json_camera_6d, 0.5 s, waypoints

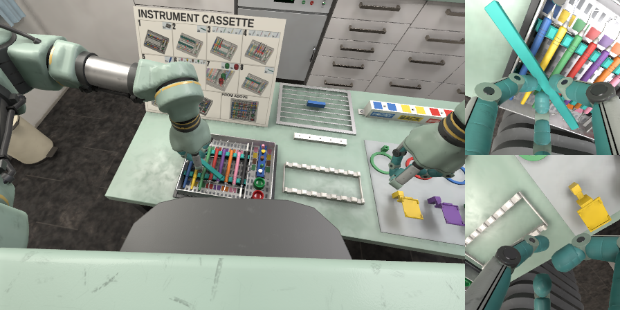R 366 41 476, 0 51 86, 21 84 -50, 10, tips 0 0 147, 17 10 108, -17 9 108. L -95 9 568, 0 52 86, 68 -63 38, 14, tips 0 17 147, 13 -7 146, -11 -7 146. Base. Head 2 59. Camera 554, 0 -51 -86
{"right": {"position": [0.366, 0.041, 0.476], "rotation": [0.977, -0.184, 0.109, 0.214, 0.840, -0.499], "gripper": 0.010, "thumb": [0.000, 0.000, 0.147], "index": [0.017, 0.010, 0.108], "middle": [-0.017, 0.009, 0.108]}, "left": {"position": [-0.095, 0.009, 0.568], "rotation": [-0.736, -0.580, 0.349, 0.677, -0.629, 0.382], "gripper": 0.014, "thumb": [0.000, 0.017, 0.147], "index": [0.013, -0.007, 0.146], "middle": [-0.011, -0.007, 0.146]}, "base": [0.000, 0.000, 0.000], "head": [0.031, 1.028]}

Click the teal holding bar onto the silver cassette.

{"right": {"position": [0.366, 0.041, 0.476], "rotation": [0.977, -0.184, 0.109, 0.214, 0.840, -0.499], "gripper": 0.010, "thumb": [0.000, 0.001, 0.147], "index": [0.017, 0.009, 0.108], "middle": [-0.017, 0.010, 0.109]}, "left": {"position": [-0.057, 0.011, 0.567], "rotation": [-0.928, -0.322, 0.189, 0.373, -0.795, 0.478], "gripper": 0.000, "thumb": [0.000, 0.013, 0.145], "index": [0.013, -0.005, 0.145], "middle": [-0.010, -0.003, 0.145]}, "base": [0.000, 0.000, 0.000], "head": [0.029, 1.026]}
